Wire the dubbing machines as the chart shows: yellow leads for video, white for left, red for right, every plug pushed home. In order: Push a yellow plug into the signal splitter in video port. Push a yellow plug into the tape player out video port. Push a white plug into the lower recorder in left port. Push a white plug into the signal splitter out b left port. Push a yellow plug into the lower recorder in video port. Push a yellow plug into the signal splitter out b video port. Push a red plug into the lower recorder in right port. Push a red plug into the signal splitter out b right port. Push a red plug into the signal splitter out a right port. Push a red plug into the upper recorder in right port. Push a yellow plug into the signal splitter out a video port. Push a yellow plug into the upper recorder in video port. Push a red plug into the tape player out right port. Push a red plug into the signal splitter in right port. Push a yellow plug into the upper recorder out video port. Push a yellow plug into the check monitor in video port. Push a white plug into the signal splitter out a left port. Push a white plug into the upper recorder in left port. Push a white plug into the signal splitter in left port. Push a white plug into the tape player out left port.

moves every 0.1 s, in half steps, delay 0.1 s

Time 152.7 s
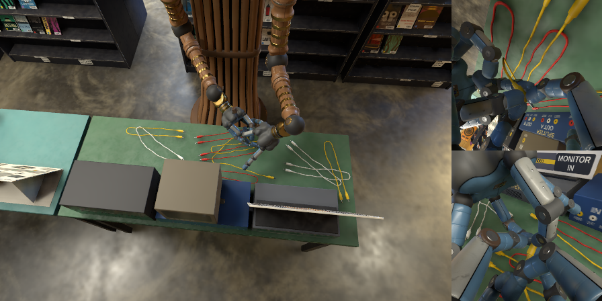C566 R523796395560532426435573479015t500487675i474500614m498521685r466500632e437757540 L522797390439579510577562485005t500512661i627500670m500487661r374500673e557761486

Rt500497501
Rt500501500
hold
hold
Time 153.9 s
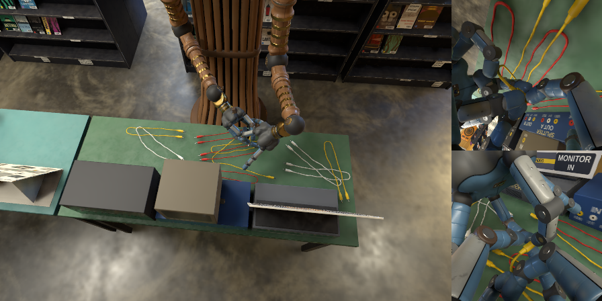C566 R523796395560532426435573479012t500483676i474500614m498515681r466500632e437757540 L522797390439579510577562485005t500512661i630500669m500487661r373500673e557761486

Li503500497
hold
Li503500497
hold
hold
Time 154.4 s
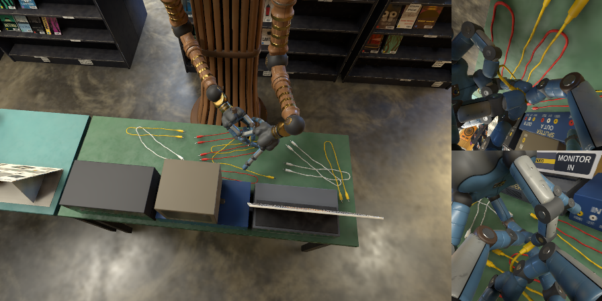C566 R523796395560532426435573479012t500483676i474500614m498515681r466500632e437757540 L522797390439579510577562485005t500512661i634500665m500487661r373500673e557761486

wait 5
Rt500505501
hold
hold
Rt500501501
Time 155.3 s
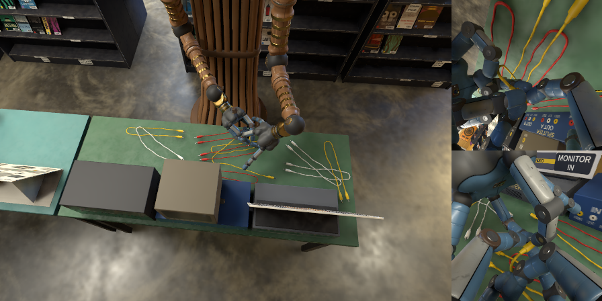C566 R523796395560532426435573479008t500487677i474500614m498515681r466500632e437757540 L522797390439579510577562485005t500512661i635500664m500487661r373500673e557761486

Rt500503499
Rt500506495
Rt500505495
hold
Rt500505495
